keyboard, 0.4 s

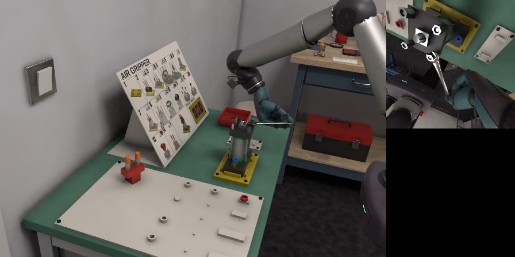R 311 457 965, 82 11 -55, -9 99 7, 0, tips 15 41 124, 16 54 125, 6 45 63, -10 43 56, -22 42 51. Base. Camera 588, 3 46 89, 100 -6 0

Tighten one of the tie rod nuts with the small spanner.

> d2 f7 s6 k2 e3 j3
